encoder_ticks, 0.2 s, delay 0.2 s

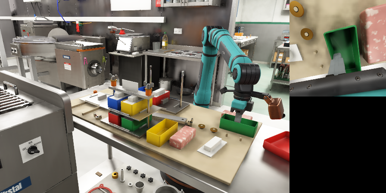R joints -18 6 100 0 75 -55, 672 202 47, -1 0 -100, -96 30 1, 0. Base. Camera 1561 106 465, -88 -32 -34, -35 94 1
1841,2112,3186,2051,2900,1426,0,0,0,2048

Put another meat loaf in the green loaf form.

1841,2107,3166,2050,2923,1425,0,0,0,2048
